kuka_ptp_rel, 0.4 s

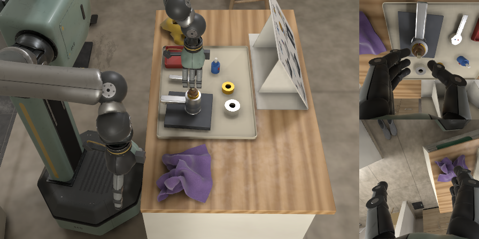R joints -12 135 11 95 -80 43 19, 452 -497 314, 0 0 -100, 0 100 0, 126, tips 0 -75 145, 23 74 147, 0 74 147, -23 74 147. L joints 124 3 -118 89 -65 34 91, 531 -14 191, 0 0 -100, -12 99 0, 34, tips 0 26 145, 23 -25 147, 0 -25 147, -23 -25 147. Torso joints 730. Base. Camera 724 -1008 1301, -14 58 -80, 98 21 -2

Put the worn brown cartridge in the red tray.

R: PTP_REL {A1 0.10, A2 -0.06, A3 -0.04, A4 0.07, A5 -0.02, A6 -0.04, A7 0.00}
L: PTP_REL {A1 -3.10, A2 -0.06, A3 -0.62, A4 0.55, A5 1.29, A6 -3.34, A7 0.84}
L: GRIP(26.3)
L: SET_thumb({thumb_x 0.0, thumb_y -4.9, thumb_z -0.3})
L: SET_index({index_x 0.0, index_y 4.9, index_z -0.1})
L: SET_middle({middle_x 0.0, middle_y 4.9, middle_z -0.1})
L: SET_ring({ring_x 0.0, ring_y 4.4, ring_z -0.1})
